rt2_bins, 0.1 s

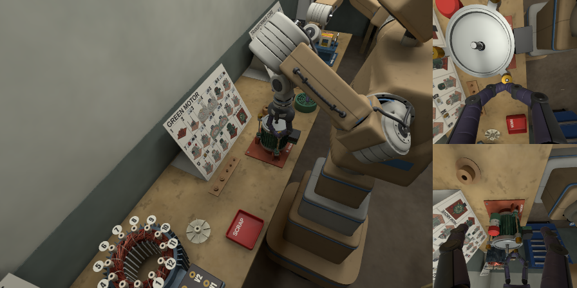R 312 -115 181, 5 54 -84, -100 9 0, 126, tips 0 -75 146, 0 74 147. L 283 118 171, 0 0 -100, -99 10 0, 0, tips 0 6 144, 0 -4 144. Base. Camera 124 745 862, 38 -54 -76, -87 -48 -9

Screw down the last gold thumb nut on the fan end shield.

0 128 128 128 128 128 128 1 128 128 128 128 128 128 128 128 128 128 128 128 209 128 130 129 128 125 129 128 128 128
